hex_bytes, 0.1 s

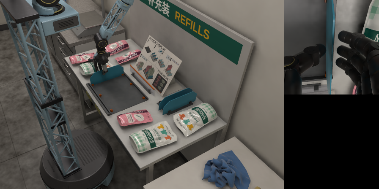R -294 1191 1642, -7 99 13, -49 -15 86, 20, tips 0 -23 176, 30 20 178, 0 20 178, -30 21 178. Camera 1301, 0 66 75, 100 0 0

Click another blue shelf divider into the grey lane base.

7D17BA749820800801DE4800800800800800800800800800800800800
